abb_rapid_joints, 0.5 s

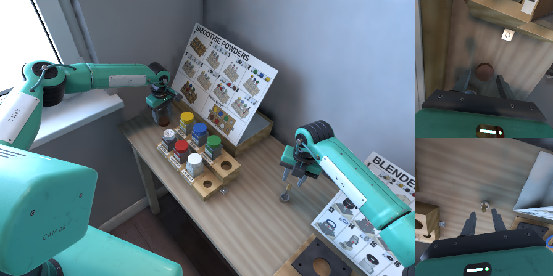R joints 81 55 -84 101 -95 89 -130, 591 -319 912, 0 1 -100, -9 -100 -1, 36. L joints 94 23 -119 58 -72 69 99, 758 232 841, 0 0 -100, -93 38 0, 62. Torso joints 605. Base. Camera 64 -219 1624, 62 22 -75, 36 -93 2
T_ROB_R: MoveAbsJ [81.0,55.5,-84.1,100.8,-95.3,88.9,-129.7], vmax, fine, tool0;
T_ROB_R: g_MoveTo 36.4;
T_ROB_L: MoveAbsJ [93.7,23.4,-118.8,58.3,-72.0,68.7,98.5], vmax, fine, tool0;
T_ROB_L: g_MoveTo 61.6;
Set_torso [604.7];
Set_base [0.0,0.0,0.0];

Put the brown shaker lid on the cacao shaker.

T_ROB_L: MoveAbsJ [92.6,23.4,-118.8,57.9,-72.2,67.8,98.3], vmax, fine, tool0;
T_ROB_L: g_MoveTo 57.6;
